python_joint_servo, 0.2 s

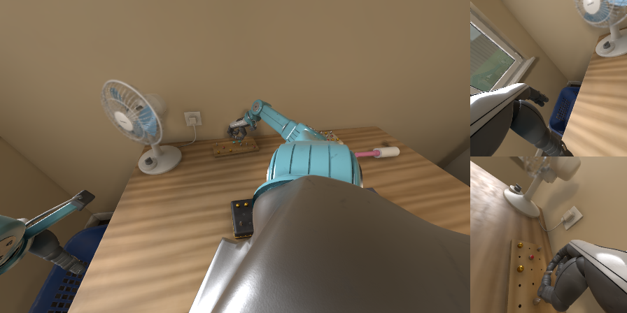R joints -5 63 33 59 87 -59 -46, 380 -718 70, 6 -1 -100, 100 -8 6, 1, tips 18 34 106, 19 57 107, 7 43 69. L joints 79 2 -66 107 34 -115 78, 471 -43 225, 0 0 -100, -100 0 0, 96, tips 15 12 123, 21 -106 124, 4 -106 125. Torso joints 251. Base. Head -68 42. Camera 123 -78 562, 28 -69 -67, -93 -38 0
right.servo_j([-0.090, 1.102, 0.584, 1.028, 1.525, -1.023, -0.804])
right.gripper.move(0.001)
right.move_thumb(0.018, 0.034, 0.106)
right.move_index(0.019, 0.057, 0.107)
right.move_middle(0.007, 0.043, 0.069)
left.servo_j([1.381, 0.037, -1.155, 1.869, 0.586, -2.013, 1.363])
left.gripper.move(0.096)
left.move_thumb(0.015, 0.012, 0.123)
left.move_index(0.021, -0.106, 0.124)
left.move_middle(0.004, -0.106, 0.125)
torso.move(0.251)
base.move(0.000, 0.000, 0.000)
head.move(-1.182, 0.730)

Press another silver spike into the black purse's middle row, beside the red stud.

right.servo_j([-0.298, 1.052, 0.828, 1.219, 1.562, -1.175, -0.863])
right.gripper.move(0.000)
right.move_thumb(0.019, 0.038, 0.104)
right.move_index(0.020, 0.051, 0.105)
right.move_middle(0.007, 0.043, 0.066)
head.move(-1.180, 0.731)
